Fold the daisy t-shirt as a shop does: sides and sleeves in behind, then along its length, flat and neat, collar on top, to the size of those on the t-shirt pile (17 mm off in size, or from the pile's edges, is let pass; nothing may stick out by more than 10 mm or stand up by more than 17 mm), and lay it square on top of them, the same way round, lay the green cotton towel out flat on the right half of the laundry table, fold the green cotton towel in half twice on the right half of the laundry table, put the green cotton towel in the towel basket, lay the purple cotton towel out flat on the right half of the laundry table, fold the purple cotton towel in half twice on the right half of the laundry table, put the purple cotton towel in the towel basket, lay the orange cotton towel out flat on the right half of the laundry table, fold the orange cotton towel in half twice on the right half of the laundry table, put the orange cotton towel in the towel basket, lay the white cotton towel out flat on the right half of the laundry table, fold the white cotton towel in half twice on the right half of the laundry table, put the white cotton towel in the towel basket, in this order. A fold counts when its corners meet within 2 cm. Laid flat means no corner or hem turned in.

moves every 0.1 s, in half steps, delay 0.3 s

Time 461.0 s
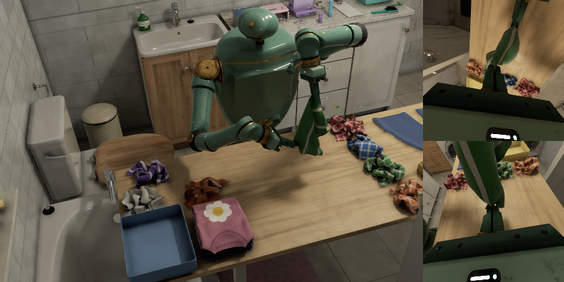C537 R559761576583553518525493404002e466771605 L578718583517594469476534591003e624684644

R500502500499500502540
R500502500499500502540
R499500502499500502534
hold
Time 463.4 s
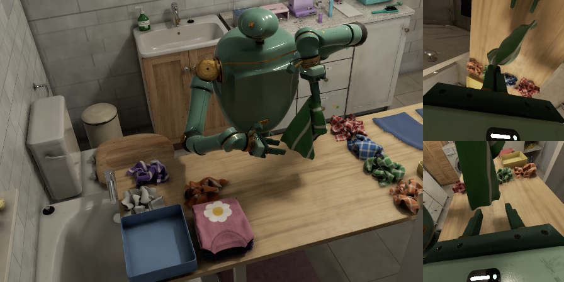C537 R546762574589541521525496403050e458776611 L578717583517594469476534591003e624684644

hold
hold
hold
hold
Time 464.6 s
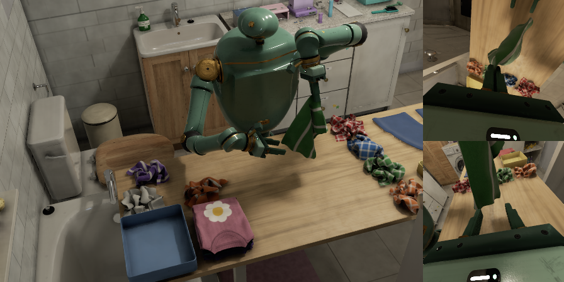C537 R546762574589541521525496403050e458776611 L578718583517594469476534591003e624684644

hold
hold
hold
hold
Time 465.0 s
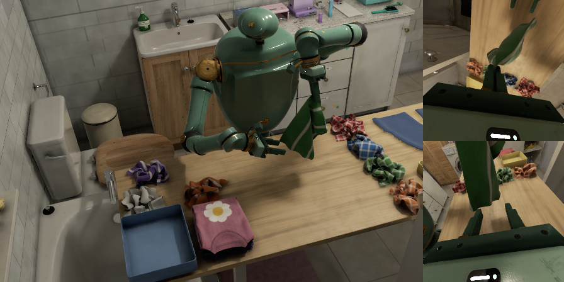C537 R546762574589541521525496403050e458776611 L578718583517594469476534591003e624684644

R490496503500504500500
R478492504501510502500
R467488509501518504500
R463486517502524506500
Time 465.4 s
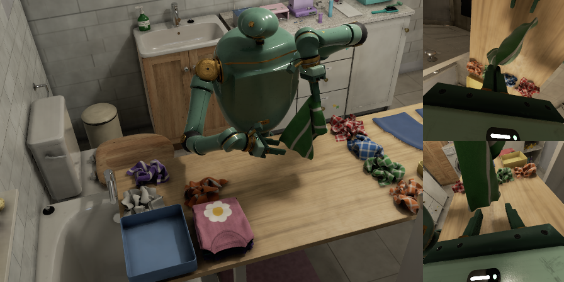C537 R546762574589541521525496403050e458776611 L578718583517594469476534591003e624684644

R470486525502528508500
R479484529502528508500e462500519
R489484536502524508500e471498514
R497484540502522508500e475494509
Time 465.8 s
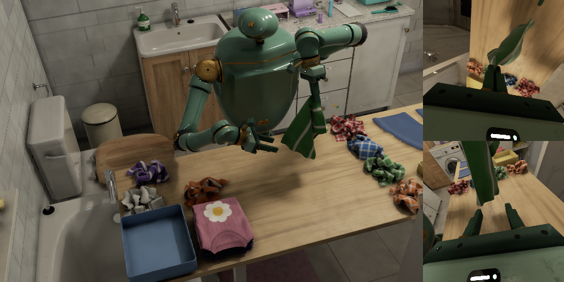C537 R539759576589544508510498401050e450776614 L578718583517594469476534591003e624684644

R500486537500524508500
R505488534502524508500
R515494525502518506500
R525500514501512504500
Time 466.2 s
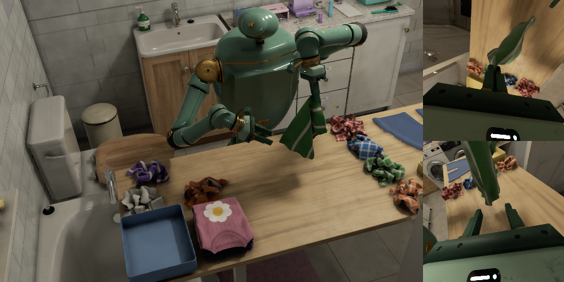C537 R538756585586550490488499401050e442775618 L578717583517594469476534591003e624684644

R531510506 L500498500
R530514502
R529516498
R526516495
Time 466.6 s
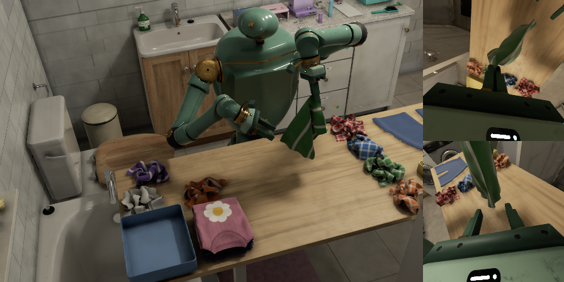C537 R541756588583553482478500402050e443774616 L578718583517594469476534591003e624684644

R525518493
R525518493
R521514494
R513508496
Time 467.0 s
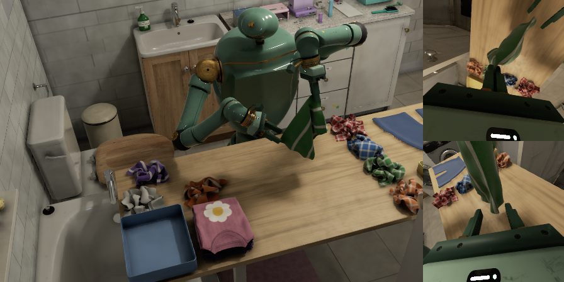C537 R547760587583553482479500402050e449776615 L578717583517594469476534591003e623684644

R506504498
Re508504500
hold
hold
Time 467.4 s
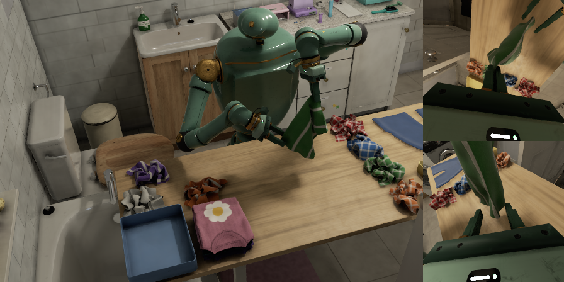C537 R551762586583553482479500402050e453779615 L578717583517594469476534591003e623684644

hold
R500498500500494500500
R500500500500488500500
R499500502500482500500
R499500502500478500500
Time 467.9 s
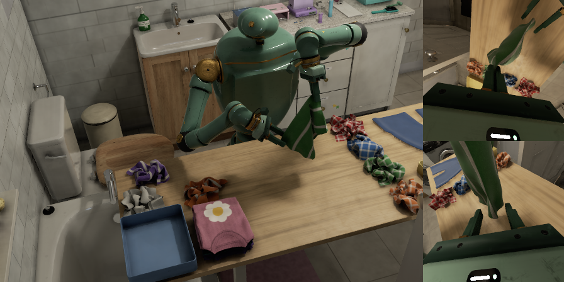C537 R551762586583553482479500402050e453779615 L578717583517594469476534591003e623684644

R501500502500476500500
R502500499500476500500e510496491
R500500500500476500500
R501500502500476500500
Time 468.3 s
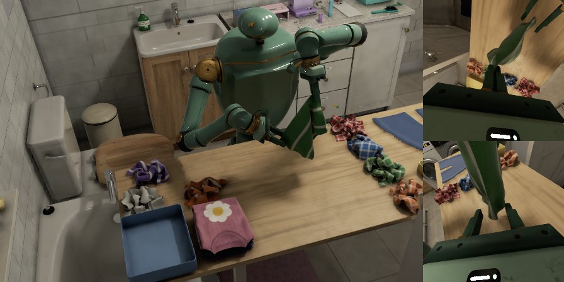C537 R551763586584553492491500400050e453778614 L578717583517594469476534591003e623684644

R501500502500480500500
R501498502500486500500
hold
hold
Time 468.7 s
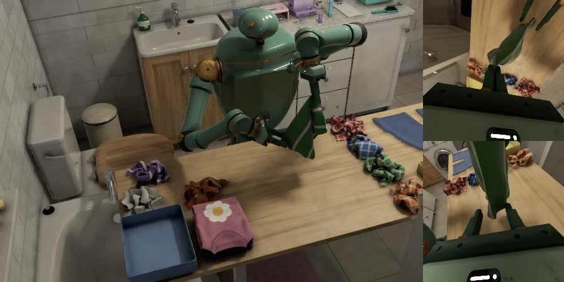C537 R552763586584553507509500400050e455776612 L578717583517594469476534591003e623684644

hold
R501500502500500500495
hold
R501498502500500500495
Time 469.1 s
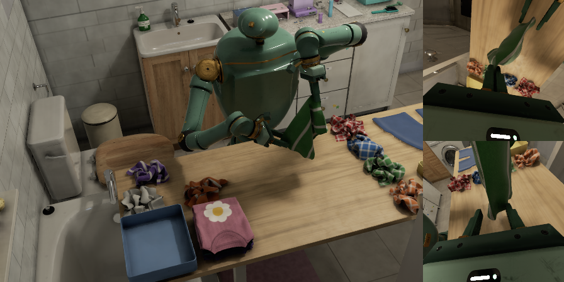C537 R552763586584553513515500401050e455775611 L578717583517594469476534591003e623684644

hold
R499498502500500500495
R498500501
R500500500500500500495
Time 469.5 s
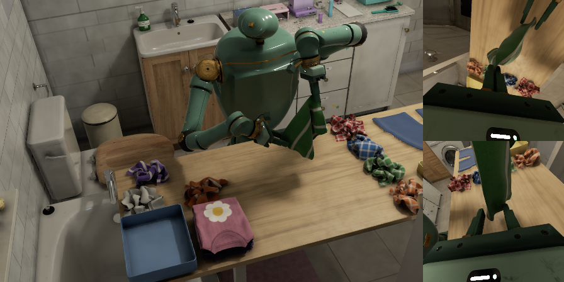C537 R552763586584553513515500401040e455775611 L578717583517594469476534591003e623684644

hold
R501498502500500500495
hold
R499498502500500500495
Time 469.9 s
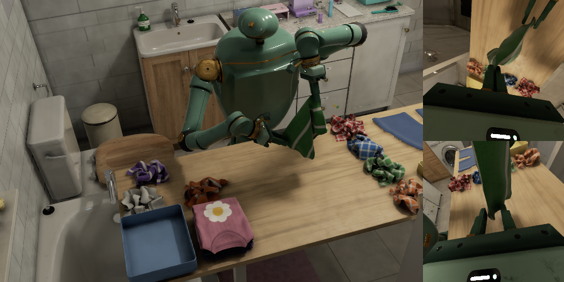C537 R552763586584553513515500401030e455775611 L578717583517594469476534591003e623684644

hold
R500500500500500500495
R500500500
R501500502500500500495
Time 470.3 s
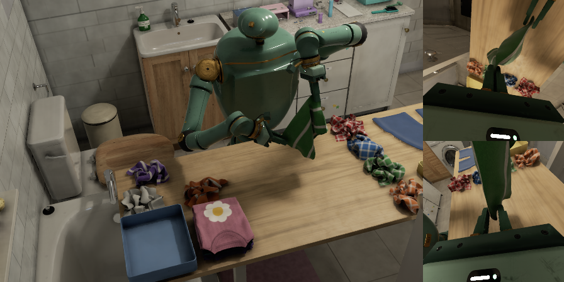C537 R552763586584553513515500401020e455775611 L578717583517594469476534591003e623684644

hold
R501498502500500500497
hold
R500498500498500501497
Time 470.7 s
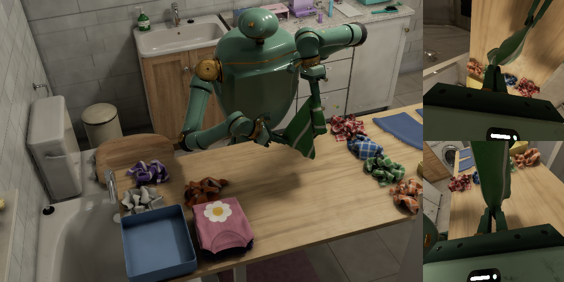C537 R552763586584553513515500401010e455775611 L578717583517594469476534591003e623684644

hold
hold
hold
hold
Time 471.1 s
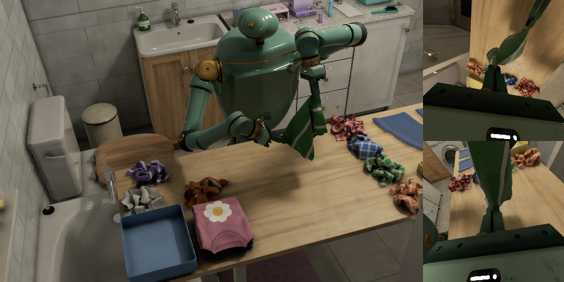C537 R552763586584553513515500401003e455775611 L578717583517594469476534591003e623684644

R499500502500500500505
hold
hold
R500498500
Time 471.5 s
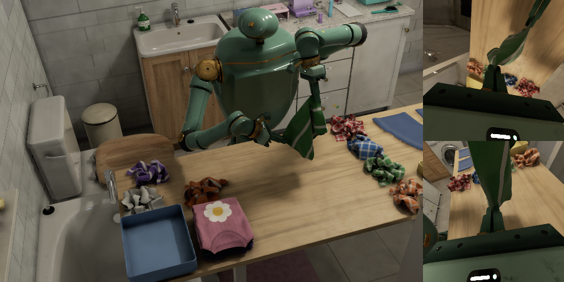C537 R552763586584553513515500401003e455775611 L578717583517594469476534591003e623684644

hold
hold
hold
hold
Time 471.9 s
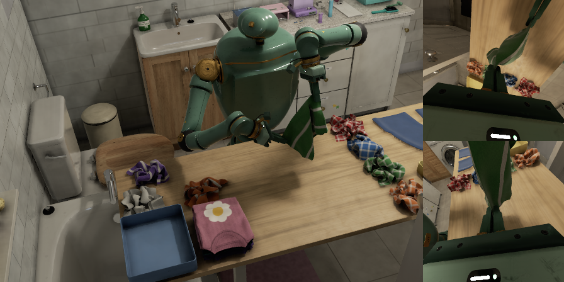C537 R552763586584553513515500401003e455775611 L578717583517594469476534591003e623684644

hold
hold
hold
hold
hold
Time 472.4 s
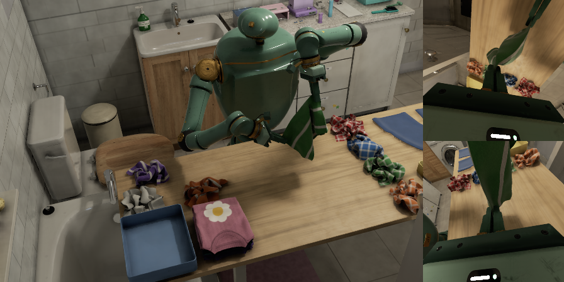C537 R552763586584553513515500401003e455775611 L578717583517594469476534591003e623684644

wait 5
R492500492496500507500 L504508499
R484500482492500515500 L509520495501500502500
R478498473488498522500 L514532492499502502500
R474494468485498527500 L516540491499502502500
